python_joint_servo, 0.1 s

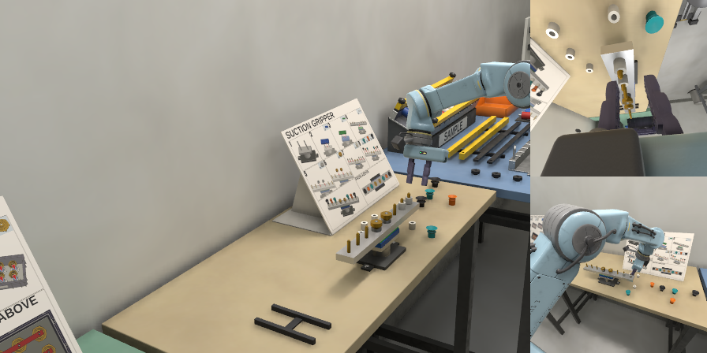R joints 28 45 7 70 -12 89 33, 622 -192 142, -2 35 -94, -100 -5 0, 28. Torso joints 498. Base. Camera 28 1241 715, 56 -76 -34, -81 -58 -5
arm.servo_j([0.493, 0.781, 0.116, 1.224, -0.208, 1.561, 0.568])
arm.gripper.move(0.028)
torso.move(0.498)
base.move(0.000, 0.000, 0.000)

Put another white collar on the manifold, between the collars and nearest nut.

arm.servo_j([0.567, 0.827, 0.112, 1.255, -0.025, 1.474, 0.669])
